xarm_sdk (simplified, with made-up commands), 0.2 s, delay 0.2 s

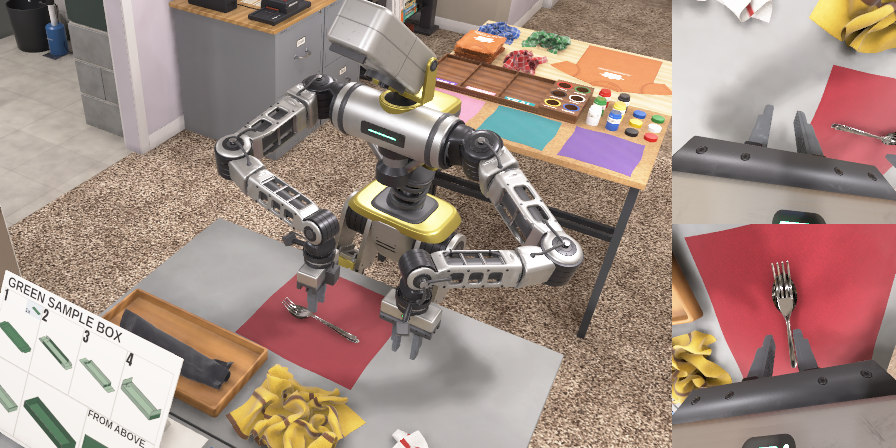R 398 36 895, 0 -1 -100, -99 -17 0, 27. L 423 279 926, 0 0 -100, 8 -100 0, 30. Base. Camera 1328 688 1952, -67 -44 -59, -58 81 5
right.set_servo_cartesian([397.8, 36.3, 895.2, -179.9, -0.7, -80.1])
right.set_gripper_position(206)
left.set_servo_cartesian([423.1, 278.9, 925.6, -180.0, -0.2, 4.4])
left.set_gripper_position(232)
base.move(0.0, 0.0, 0.0)

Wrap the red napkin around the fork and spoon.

right.set_servo_cartesian([422.9, 6.4, 903.1, -180.3, -0.5, -64.1])
left.set_servo_cartesian([438.9, 259.5, 920.9, -180.0, -0.2, 4.3])
left.set_gripper_position(227)
base.move(-0.2, 0.0, 0.0)
